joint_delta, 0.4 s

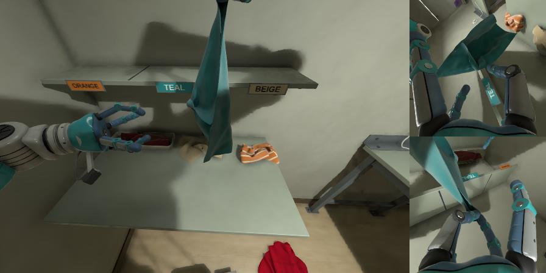R joints 66 53 -49 130 50 -70 53, 464 -80 1320, 64 49 -59, 47 36 81, 0, tips 0 -4 121, 75 0 122, 0 4 121, -75 0 122. L joints 9 19 -14 92 103 -58 -70, 439 96 1095, 26 -96 -7, -20 1 -98, 48, tips 0 31 123, 96 0 108, 0 -31 124, -96 0 109. Torso joints 678. Base. Head -8 40. Camera 160 -12 1282, 76 -11 -64, -14 -99 0

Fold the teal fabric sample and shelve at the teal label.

Rt500524480i500500500m500468469r500500500 L504459508462511468286501i500500500m500500500r500500500
